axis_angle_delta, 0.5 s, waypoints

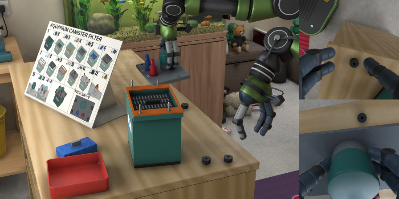R 605 -340 168, -1 0 -100, -28 96 0, 45, tips 0 -29 144, 12 31 146, -12 33 147. L 403 93 121, 1 0 -100, 87 50 0, 40, tips 0 30 146, 12 -28 146, -12 -28 147. Base. Camera 666 1128 672, 0 -92 -40, -100 0 -2

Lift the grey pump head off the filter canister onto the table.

right position: 1.7 -8.1 -9.4; rotation: -0.01 -0.08 1.00 8.8; gripper: 3.1; thumb: 0.0 4.2 -2.1; index: 0.0 -3.6 -1.4; middle: 0.0 -3.9 -1.5
left position: 0.0 0.0 0.0; gripper: 4.1; thumb: 0.0 0.0 0.0; index: 0.0 -0.1 0.0; middle: 0.0 -0.1 0.0
base: 0.0 0.0 0.0
